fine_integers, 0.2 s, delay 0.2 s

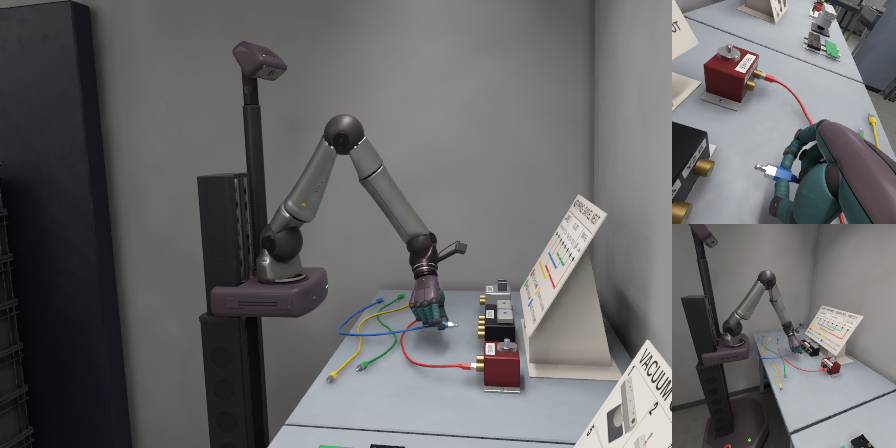R 494 -98 48, 30 -5 -95, -16 -99 0, 2, tips 17 33 107, 20 57 108, 6 45 63, -10 43 56, -22 42 51. Base. Camera 602 -1560 510, -24 96 -13, 97 23 -5
49383,-9761,4820,30673,-2403,4840,238,1743,3323,10668,2020,5659,10765,649,4462,6307,-1006,4327,5572,-2182,4196,5098,0,0,0

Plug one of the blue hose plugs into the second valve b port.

52574,-8712,2498,30912,-835,4863,0,2074,4945,9602,2248,4033,9771,651,4467,6303,-1019,4357,5549,-2143,4194,5100,2,4,1
